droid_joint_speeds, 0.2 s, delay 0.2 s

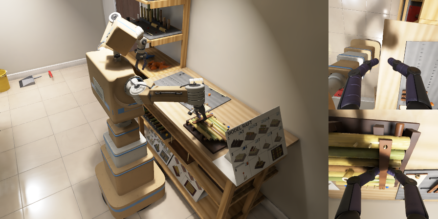R joints 115 55 -123 117 -61 -10 56, 422 -351 78, 32 2 -95, -4 100 1, 14, tips 0 -16 145, 0 16 146. L joints 139 38 -122 127 -73 30 1, 310 289 190, -4 7 -100, 99 16 -3, 20, tips 0 19 146, 0 -18 146. Torso joints 458. Base. Camera -390 -1187 1010, 42 68 -60, 85 -53 1

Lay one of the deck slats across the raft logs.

[0.00, 0.00, 0.00, 0.00, 0.00, 0.00, 0.00, 0.84, 0.000, 0.000, 0.000, 0.000, 0.000, 0.000, 0.00, 0.00, 0.00, 0.00, 0.00, 0.00, 0.00, 0.84, 0.000, 0.000, 0.000, 0.000, 0.000, 0.000, 0.000, 0.000, 0.000, 0.00]
